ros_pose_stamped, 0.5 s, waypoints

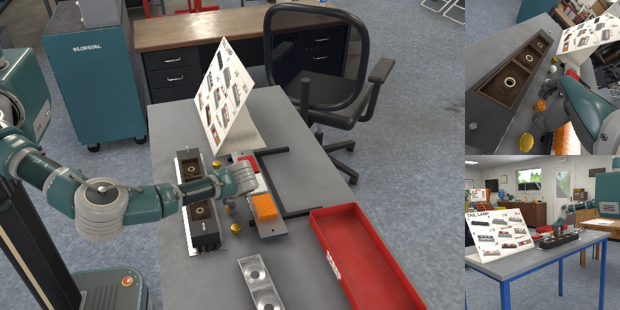R 590 -120 35, 0 -1 -100, -13 99 -1, 42, tips 15 18 124, 24 75 126, 6 75 126, -10 41 64, -21 40 58. Base. Camera 569 -887 828, 4 78 -62, 99 -9 -5
pose: {position: {x: 0.5899, y: -0.1197, z: 0.0345}, orientation: {x: -0.064, y: 0.998, z: -0.003, w: 0.001}}
gripper: {position: 0.0422}
thumb: {thumb_x: 0.0152, thumb_y: 0.0181, thumb_z: 0.1240}
index: {index_x: 0.0238, index_y: 0.0754, index_z: 0.1257}
middle: {middle_x: 0.0063, middle_y: 0.0752, middle_z: 0.1256}
ring: {ring_x: -0.0099, ring_y: 0.0406, ring_z: 0.0637}
little: {little_x: -0.0213, little_y: 0.0396, little_z: 0.0575}
base: {forward: 0.0000, left: 0.0000, turn_left: 0.000}

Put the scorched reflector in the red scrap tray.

pose: {position: {x: 0.5760, y: -0.1086, z: 0.0810}, orientation: {x: -0.064, y: 0.998, z: -0.002, w: 0.001}}
gripper: {position: 0.0644}
thumb: {thumb_x: 0.0152, thumb_y: 0.0046, thumb_z: 0.1242}
index: {index_x: 0.0238, index_y: 0.0888, index_z: 0.1257}
middle: {middle_x: 0.0063, middle_y: 0.0888, middle_z: 0.1256}
ring: {ring_x: -0.0099, ring_y: 0.0412, ring_z: 0.0651}
little: {little_x: -0.0210, little_y: 0.0396, little_z: 0.0586}
base: {forward: -0.0001, left: 0.0000, turn_left: 0.000}
